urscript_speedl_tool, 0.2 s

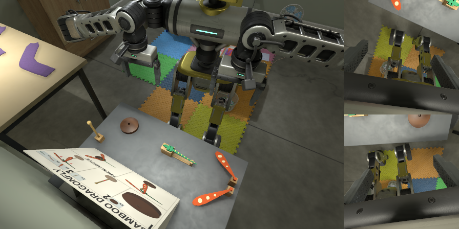R -109 462 491, 0 100 0, -94 0 34, 104. L 174 435 376, 0 100 0, -94 0 34, 110. Base. Camera 1526, -1 82 58, 100 1 0

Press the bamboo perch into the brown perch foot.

speedl(in_tool([0.056, 0.054, 0.020, 0.00, 0.00, 0.00]), a=5) # right
rq_move(27) # right
speedl(in_tool([0.000, 0.000, 0.000, 0.00, 0.00, 0.00]), a=5) # left
rq_move(0) # left
set_base([0.000, 0.000, 0.00])
